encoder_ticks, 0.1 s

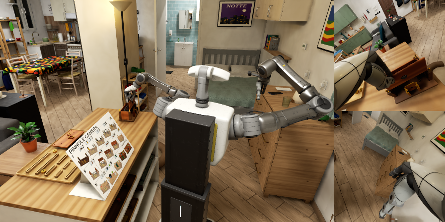R joints 76 71 -30 111 -102 102 -129, 546 -238 327, 0 0 -100, 100 0 0, 104, tips 9 -10 133, 25 112 135, 7 113 135, -11 113 131. L joints 77 15 85 97 -85 -74 18, 402 695 174, 7 6 -100, 37 -93 -3, 0, tips 17 -42 133, 18 -57 135, 7 -49 67, -11 -46 60. Torso joints 697. Base. Camera -877 -262 808, 81 40 -42, 44 -90 0
2908,2853,1703,3313,884,3211,584,104,9,-10,133,25,112,135,7,113,135,-11,113,131,2921,2220,3020,3157,1075,1202,2258,0,17,-42,133,18,-57,135,7,-49,67,-11,-46,60,697,0,0,2048

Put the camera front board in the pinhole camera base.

2908,2853,1703,3313,884,3211,585,104,9,-10,133,25,112,135,7,113,135,-11,113,131,2917,2216,3023,3161,1080,1205,2258,0,22,-72,119,24,-28,118,7,-48,68,-11,-45,61,697,0,0,2048
